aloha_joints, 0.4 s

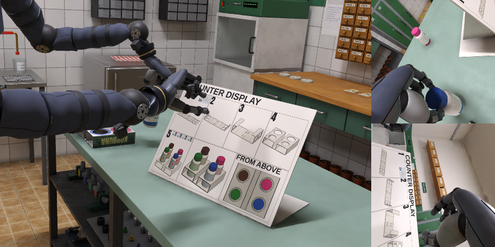R joints 20 42 -47 99 46 10 -51, 595 -120 271, 92 18 -34, 5 83 56, 20, tips 15 22 124, 15 71 125, 6 43 74, -10 40 66, -21 39 59. L joints 22 40 -19 92 44 -73 0, 550 334 173, -15 6 -99, -95 26 16, 22, tips 15 -21 124, 16 -72 125, 6 -45 63, -10 -42 56, -22 -42 51. Torso joints 931. Base. Camera 345 -1075 510, 21 94 -29, 98 -20 6
[0.389, 0.706, -0.337, 1.598, 0.763, -1.269, 0.004, 0.23, 0.015, -0.021, 0.124, 0.016, -0.072, 0.125, 0.006, -0.045, 0.063, -0.010, -0.042, 0.056, -0.022, -0.042, 0.051, 0.356, 0.738, -0.814, 1.734, 0.798, 0.168, -0.889, 0.21, 0.015, 0.022, 0.124, 0.015, 0.071, 0.125, 0.006, 0.043, 0.074, -0.010, 0.040, 0.066, -0.021, 0.039, 0.059, 0.931, 0.000, 0.000, 0.000]

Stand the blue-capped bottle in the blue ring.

[0.116, 0.888, -0.267, 1.908, 0.863, -1.373, 0.073, 0.07, 0.019, -0.058, 0.110, 0.021, -0.035, 0.110, 0.006, -0.044, 0.063, -0.010, -0.042, 0.056, -0.022, -0.042, 0.051, 0.354, 0.737, -0.811, 1.735, 0.798, 0.166, -0.892, 0.20, 0.015, 0.022, 0.124, 0.015, 0.071, 0.125, 0.006, 0.043, 0.073, -0.010, 0.040, 0.067, -0.022, 0.039, 0.059, 0.931, 0.000, 0.000, 0.000]
